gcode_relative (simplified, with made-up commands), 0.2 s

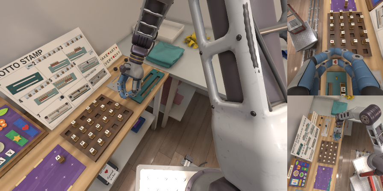R 653 287 98, -50 29 -82, 50 87 0, 0, tips 18 -6 145, 18 5 145, -18 12 147, -18 -12 146. Base. Head 2 52. Camera 278 193 578, 61 2 -79, 4 -100 0

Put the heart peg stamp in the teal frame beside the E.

G91 G1 X44.2 Y-18.5 Z-1.2 A0.1 B0.1 C-0.4 S0.0
